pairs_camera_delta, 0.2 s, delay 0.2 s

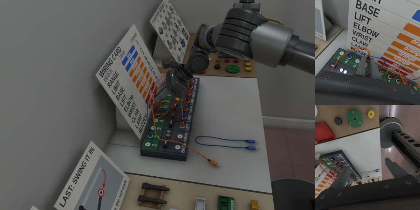R 389 -330 1151, -3 97 25, 97 8 -22, 100. L 2 -29 962, -66 60 45, -4 -63 78, 12. Base. Camera 739, -8 -78 -63

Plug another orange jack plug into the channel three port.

R: position x=+0 y=+0 z=+0 | L: position x=-14 y=+42 z=-6 rotation rx=+0.0 ry=-0.7 rz=+0.9 grip=-12 | base forward=+0 left=+0 turn_left=+0.0
